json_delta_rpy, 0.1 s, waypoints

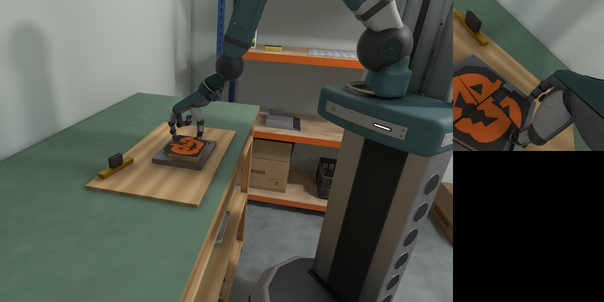R 421 -306 39, 3 3 -100, 70 -71 0, 38, tips 15 10 125, 15 83 126, 7 44 64. Base. Camera 741 448 378, -47 -77 -42, -86 50 5

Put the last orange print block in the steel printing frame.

{"arm": {"position": {"x": -0.1, "y": 0.5, "z": -0.1}, "rotation": {"roll": 0.1, "pitch": -0.1, "yaw": 0.1}, "grip": 0.43, "thumb": {"thumb_x": 0.2, "thumb_y": -1.1, "thumb_z": 0.0}, "index": {"index_x": 0.1, "index_y": 2.6, "index_z": 0.0}, "middle": {"middle_x": 0.0, "middle_y": -0.6, "middle_z": 6.1}}, "base": {"forward": 0.3, "left": 0.0, "turn_left": 0.0}}
